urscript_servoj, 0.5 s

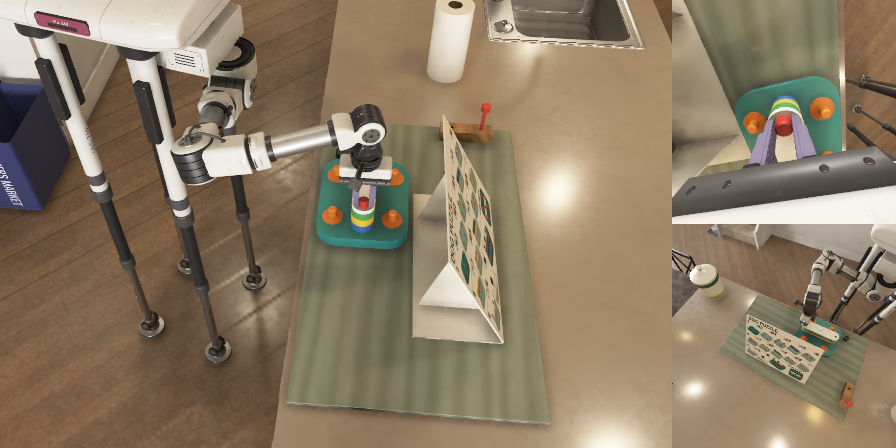R joints 81 102 -75 106 -74 101 -77, 654 -210 134, 0 0 -100, -97 -24 0, 23. Torso joints 635. Base. Camera 907 -1192 1226, -20 62 -76, 95 32 1
servoj([1.4223, 1.7815, -1.3052, 1.8440, -1.2934, 1.7612, -1.3401])
rq_move(202)
set_torso([0.635])
set_base([0.000, 0.000, 0.0000])

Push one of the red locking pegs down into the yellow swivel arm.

servoj([1.4223, 1.7807, -1.3065, 1.8433, -1.2948, 1.7606, -1.3413])
rq_move(160)
